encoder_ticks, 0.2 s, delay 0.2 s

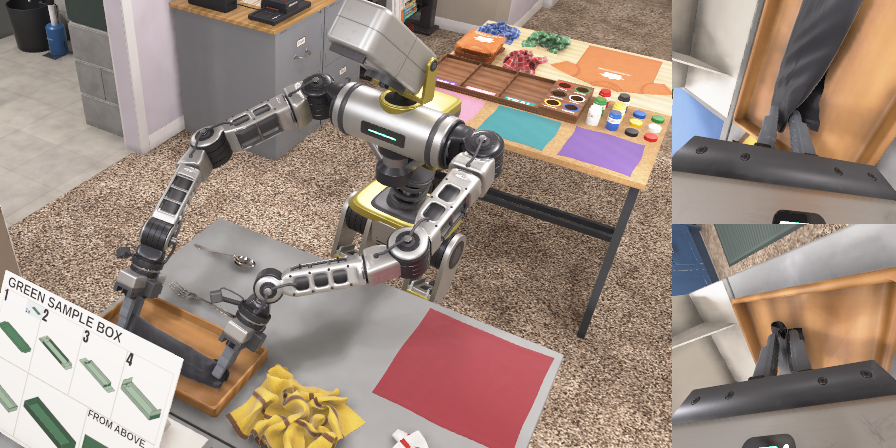R joints 67 34 -79 57 -121 47 -66, 672 -279 852, 56 1 -83, -82 -11 -56, 17. L joints 70 2 -87 50 47 -50 -18, 645 -22 850, 57 -15 -81, -82 -23 -53, 17. Torso joints 432. Base. Camera 1328 688 1952, -67 -44 -59, -58 81 5
2815,2433,1145,2693,676,2583,1294,17,2839,2067,1054,2616,2585,1476,1838,17,432,0,0,2048

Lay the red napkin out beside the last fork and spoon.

2822,2459,1147,2731,677,2599,1302,17,2848,2093,1056,2671,2578,1450,1858,17,432,0,0,2048
